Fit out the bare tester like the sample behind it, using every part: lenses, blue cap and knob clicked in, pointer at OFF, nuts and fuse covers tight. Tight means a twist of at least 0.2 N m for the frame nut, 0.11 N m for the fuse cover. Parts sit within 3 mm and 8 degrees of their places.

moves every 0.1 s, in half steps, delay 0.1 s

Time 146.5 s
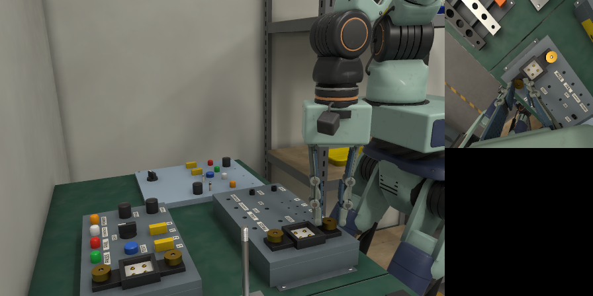C516 R543570390501600500403501524024e598435414

R499500498500560500500
R499500498500530500500
hold
hold
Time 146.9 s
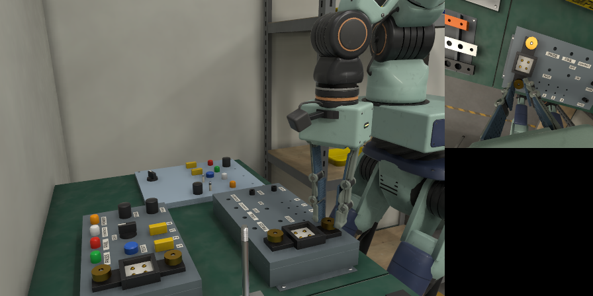C516 R543570390501600500424501566024e603438410

R499500498500498500515
R499500498500498500508
hold
hold
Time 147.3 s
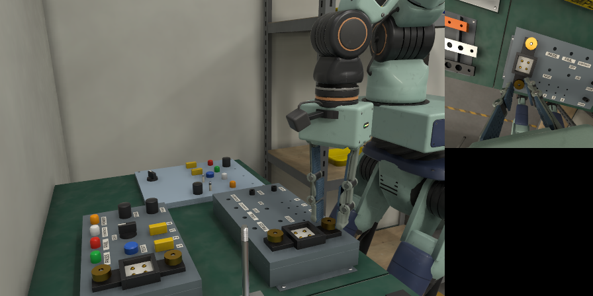C516 R543570390501600500425501566033e603438410

R501500502500494500500
R501500502500468500500
R501500502500438500500
R498500501500414500500
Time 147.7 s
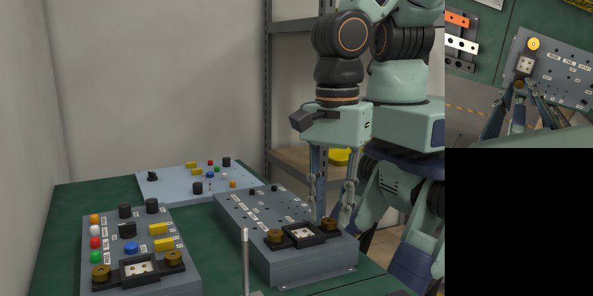C516 R543570390501600500418501557033e602437410

R500500500500400500500
R500500500500392500500
R500500500500392500500
R500498500500390500500
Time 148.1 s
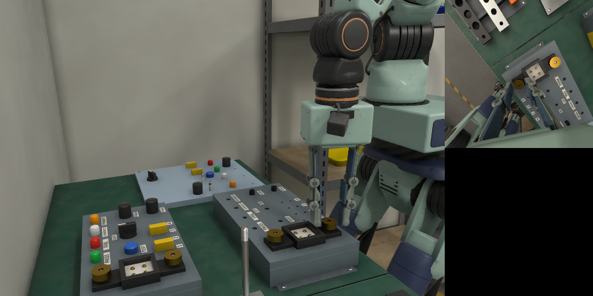C516 R543571389500600500401500490033e595433415

R500498500500392500500
R500500500500392500500
R498500501500394500500
R498500501502392499500
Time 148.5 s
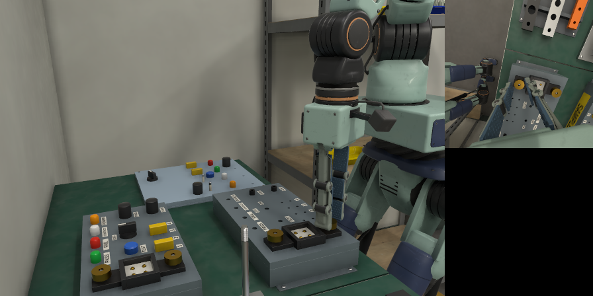C516 R543571389500600501440500420033e588431421

R500500500502394499500e474496517
R500500500499394498500
R500500500499392498500
R500500500500392500500
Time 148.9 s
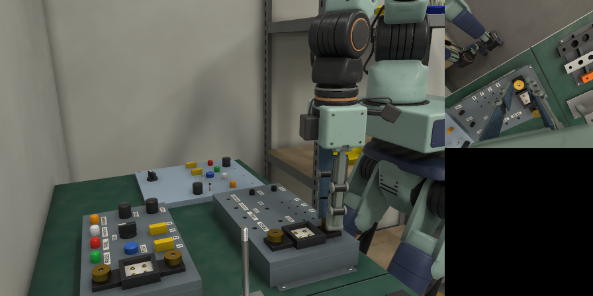C516 R544571389499600501517501401033e581429425

R500500500500392500500
R500500500500394500500
R500500500500392500500
R502500499500394500500e478500515
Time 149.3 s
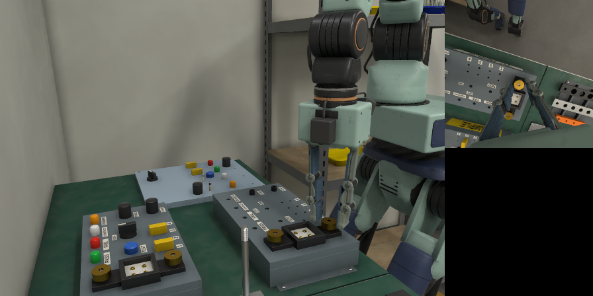C516 R544571390499600500584501445033e575429430

R500500500500394500500
R500500500500392500500
R500500500500392500500
R501500502500394500500
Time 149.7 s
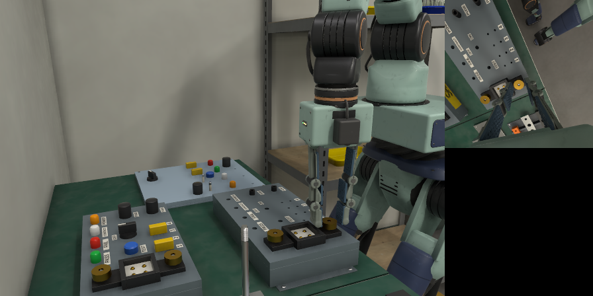C516 R544570390499600499597501524033e570429434

R501500502502392499500
R500500500502392499500
R499500498500394500500
R500500500499392498500
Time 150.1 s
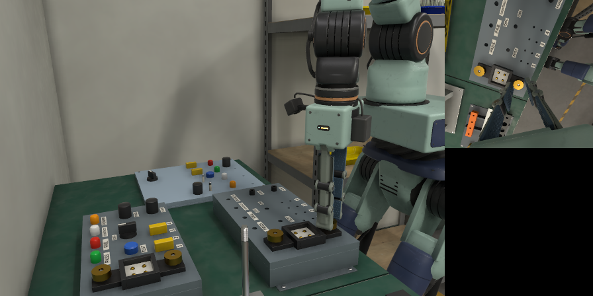C516 R544570391500600500550500586033e563430438

R500500500499394498500e475506519
R500500500500392500500
R500500500500394500500
R501500502500406500500
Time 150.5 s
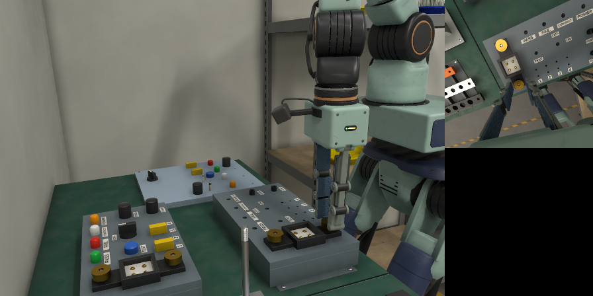C516 R543570390501600500471501596033e558431442

R500502500498424501500
R500502500500456500500
hold
R500500500499498498500
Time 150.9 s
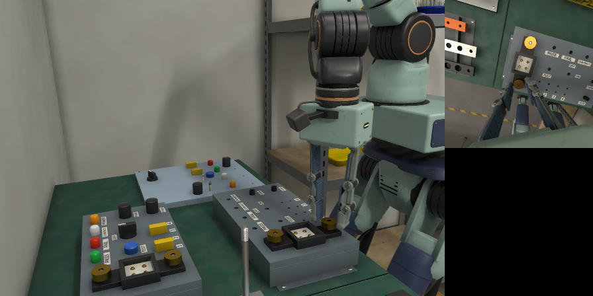C516 R543571390501600500425500566033e553433446

hold
hold
hold
R500500500500502500467
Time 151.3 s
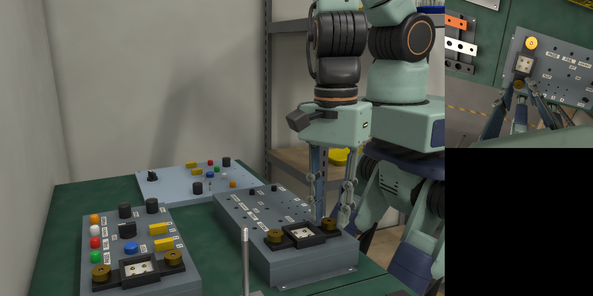C516 R543571390501600500424501565033e553433446

hold
hold
hold
hold
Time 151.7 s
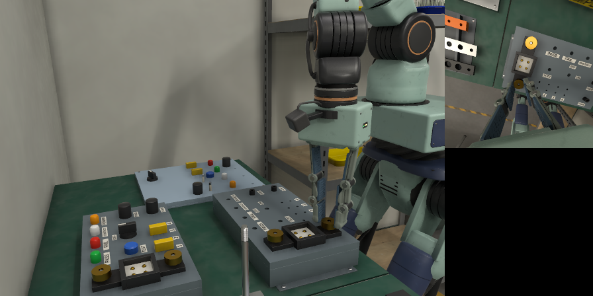C516 R543571390501600500424501565025e553433446

hold
R500500500501516502500
R500500500501546502500
R500500500500576500500
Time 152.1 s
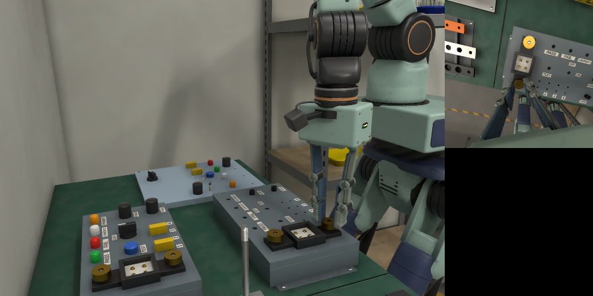C516 R543571390501600499431501572024e553433446

R502500499500596500500
R500500500500606500500
R500500500500608500500
R500500500500608500500
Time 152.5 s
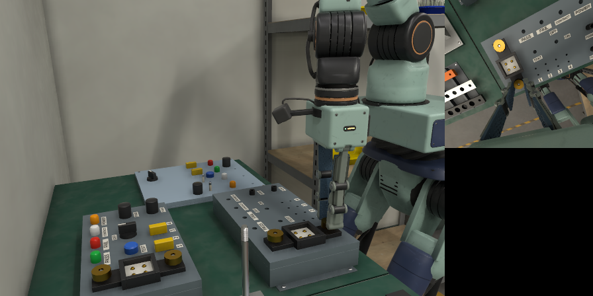C516 R543571391501600499496501600024e558431442

R498500501502608499500
R499500503502610499500
R499500503502608499500
R499498503503606501500
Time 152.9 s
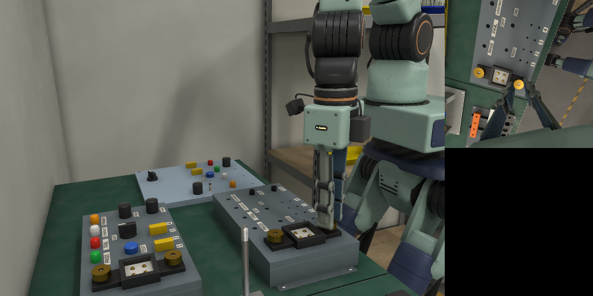C516 R544571390500600498571501571024e564430437

R499498503502608499500
R499498503502610499500
R501498504502608499500e533498476
R501498504502608499500
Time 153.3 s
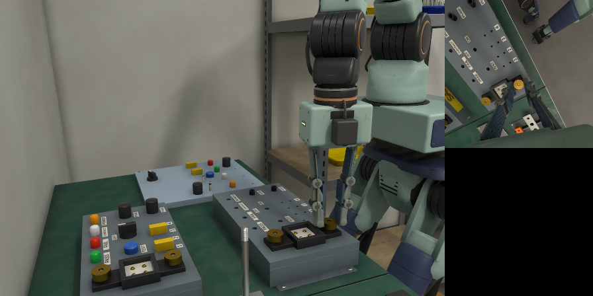C516 R544571390499600499600501497024e570429433

R501498502502606499500
R501498502502608499500
R501498504502608499500
R501498504500606500500
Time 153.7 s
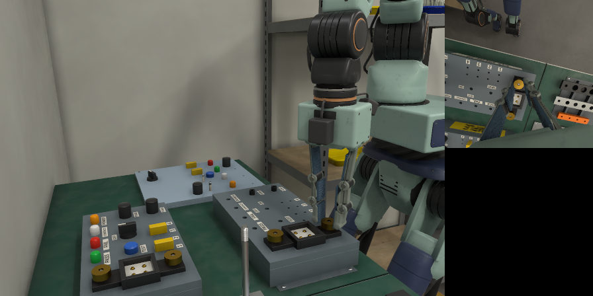C516 R544571389499600500566501425024e577429428

R503498503500606500500
R503498501500606500500
R501498502500608500500
R503498501500608500500
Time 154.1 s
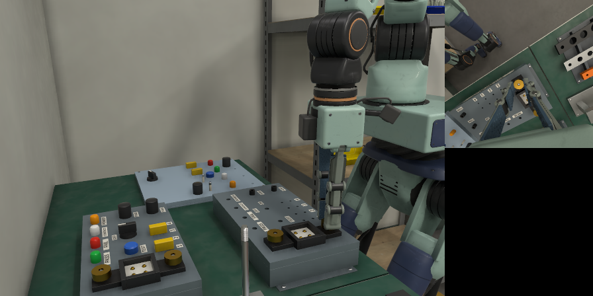C516 R543571389499600501492501400024e582430424

R503498501500610500500
R503498501500606500500
R503498501500606500500e537512474
R502498499500608500500
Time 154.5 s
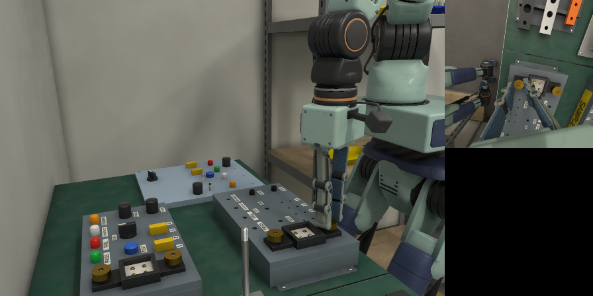C516 R543571389500600501428501430024e589431420

R502498499500608500500
R502498499500608500500
R502498499502606499500
R500498500502602499500
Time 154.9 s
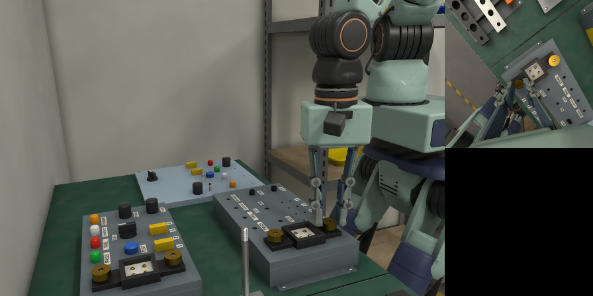C516 R543571390501600500401501515024e596434414

R500498500500586500500
R500498500498562501500
R500498500500528500500
hold
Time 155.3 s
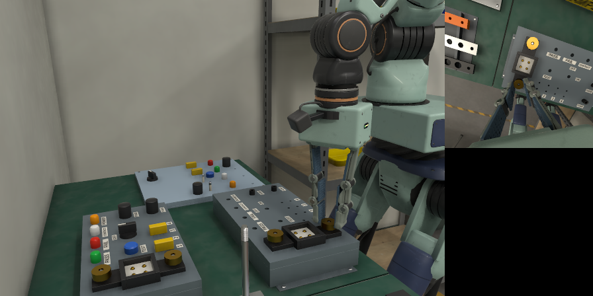C516 R543571390501600500424501565024e602438410

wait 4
R500496500
hold
hold
R500496500500500500515
R500496500500500500508
hold
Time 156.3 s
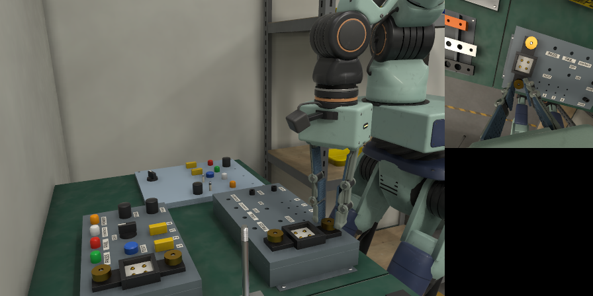C516 R543571390501600500424501565026e602438410

hold
R501500502500484500500
R501500502500454500500
R500500500500428500500
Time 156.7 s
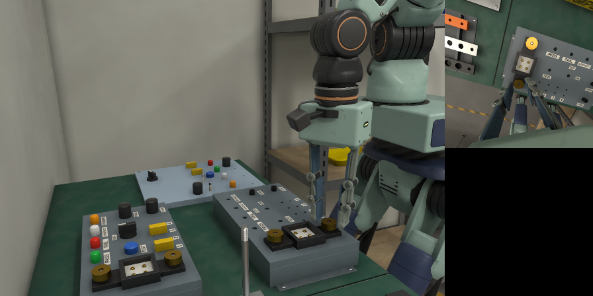C516 R543570390501600500421501562033e602437410

R499500498500410500500
R500500500500400500500
R500500500500398500500e472486522
R500500500500398500500
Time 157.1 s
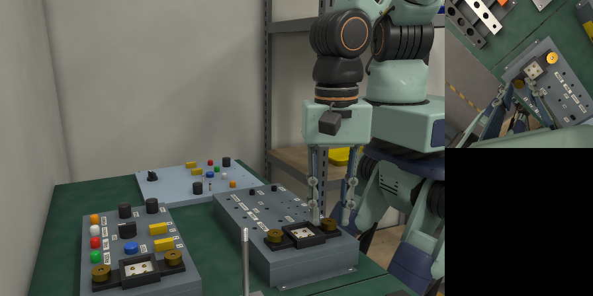C516 R543570390501600501400501502033e596434415

R500498500500396500500
R500498500499400498500
R500500500499400498500
R499500498500406500500
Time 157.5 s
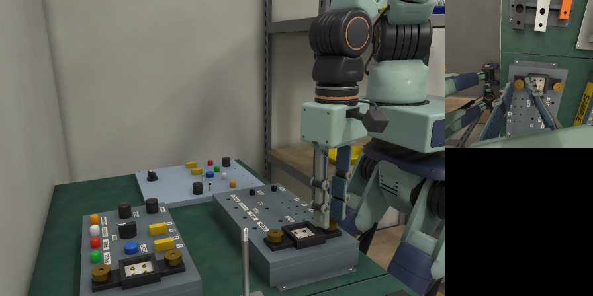C516 R543570389500600501427501431033e589431420

R500500500500418500500
R500500500500442500500
R500500500500474500500
R500500500500494500500
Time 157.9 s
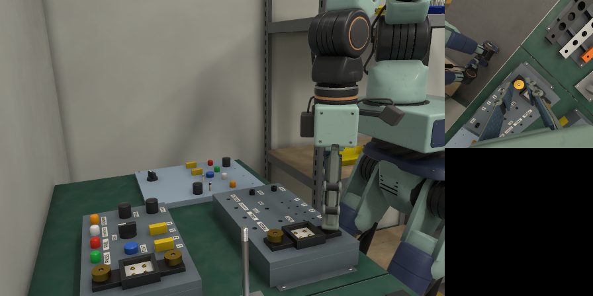C516 R544570389500600501479501402033e584430423

hold
hold
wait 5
R500504500
R500506500500500500467
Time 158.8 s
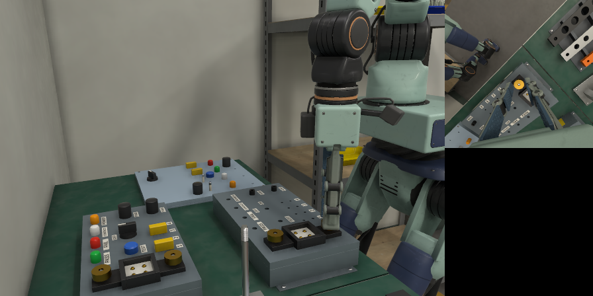C516 R544570389500600501481501402033e584430423

hold
hold
hold
hold
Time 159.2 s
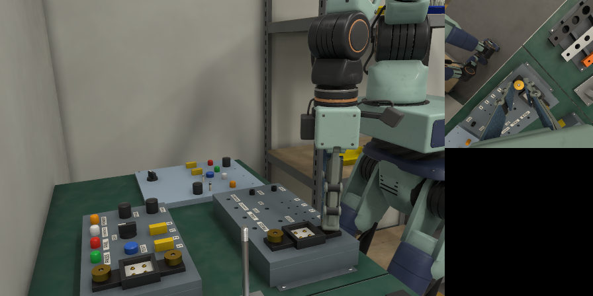C516 R544571389500600501481501402025e584430423

hold
R500500500500504500500
R500500500500530500500
R499500503500560500500
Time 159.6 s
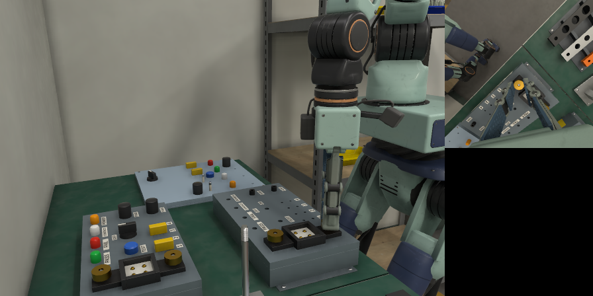C516 R544571389500600501480501402024e584430423

R499500503500582500500
R499500503500596500500e532510478
R499498503500602500500
R501498502500602500500
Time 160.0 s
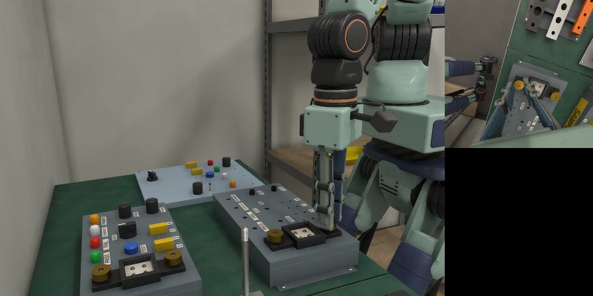C516 R543571389501600501432501427025e588431420

R501498502500604500500
R502500499500602500500
R502500499502590499500
R500500500502574499500
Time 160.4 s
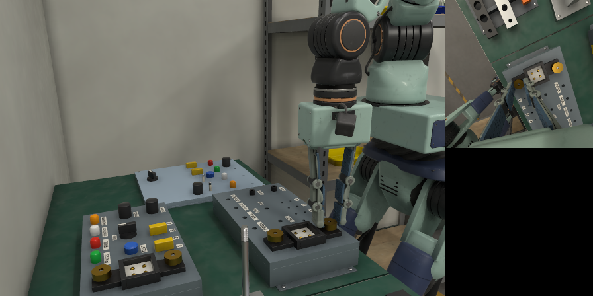C516 R543571390501600500400501494025e595434415

R500500500500544500500
hold
hold
R500500500500504500514
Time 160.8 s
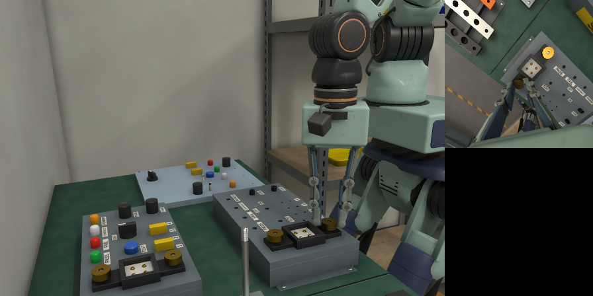C516 R543571390501600500404501527024e598436413

R500500500500504500509
hold
hold
hold
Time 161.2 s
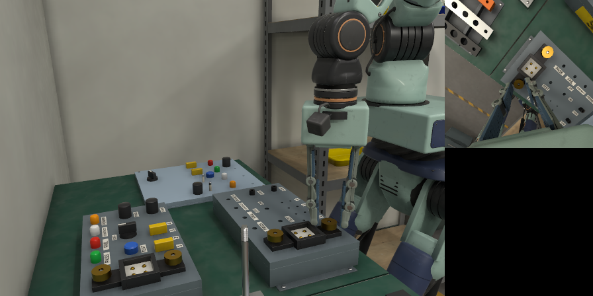C516 R543571390501600500404501529033e598436413

hold
R500490500
R499480503500498500500
R492474512500488500500
R484472524500478500489
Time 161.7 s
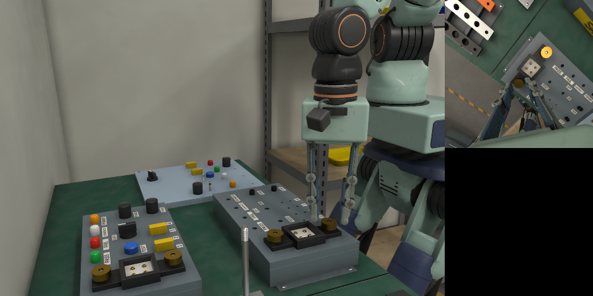C516 R542569390501600500404501529033e599434414

R470474542500468500500
R456480561500462500500
R445486578500456500500
R442490590500450500500
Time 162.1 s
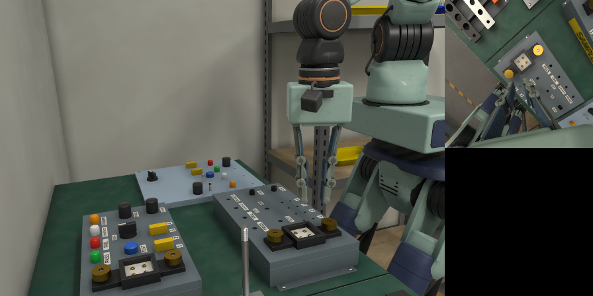C516 R536563399501600500400501507023e594430421

R439492596501446502500e449486538
R439494596503442501500
R441498593502440499500
R441502593500438500500
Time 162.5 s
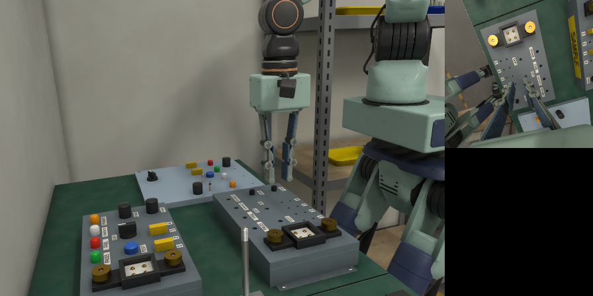C516 R524561418501600500405501467022e582426430

R442504590501436502500
R441506593501434502500
R441508593500434500500
R439508594500436500500
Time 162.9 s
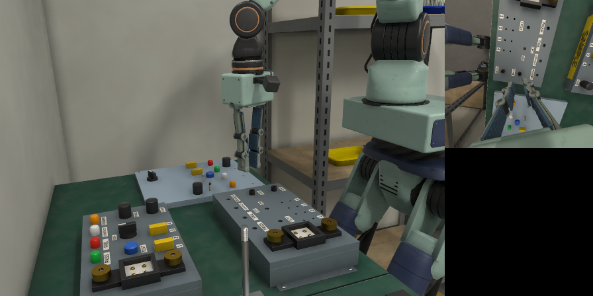C516 R511562438500600500431501428022e569426440

R441508593501438502500
R441512595501438502500
R440516591501440502500
R439520589501444502500
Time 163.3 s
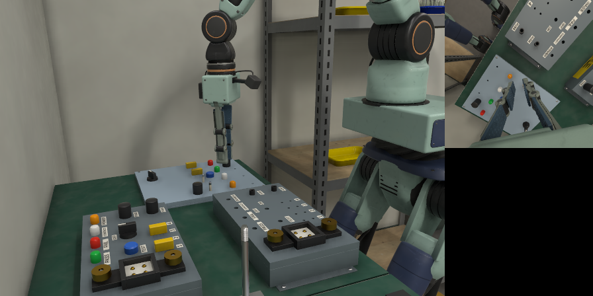C516 R499564459500600500472500404022e556429451

R438524592501448502500
R442528590501452502500
R453536575501458502500e450540542
R465542557501466502500
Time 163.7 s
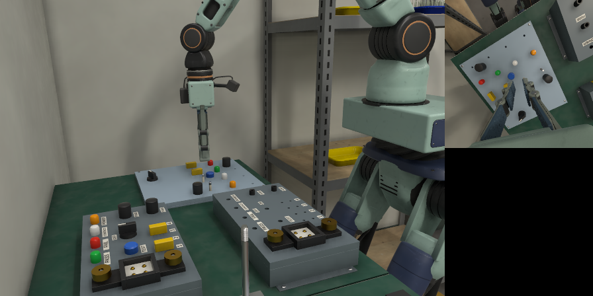C516 R486570479500600500512500401022e543436463

R479542532501476502500
R492538512501486502500
R500530500
R499520498501498502500
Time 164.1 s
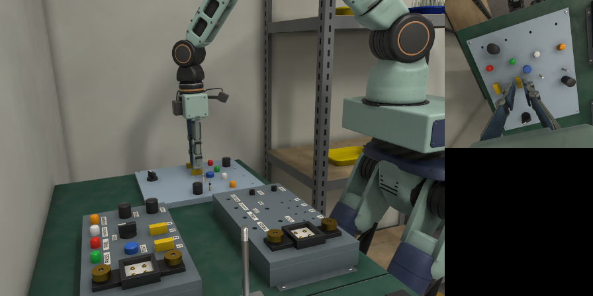C516 R481579487500600500530500405022e536444469

R500514500
R500510500
hold
hold
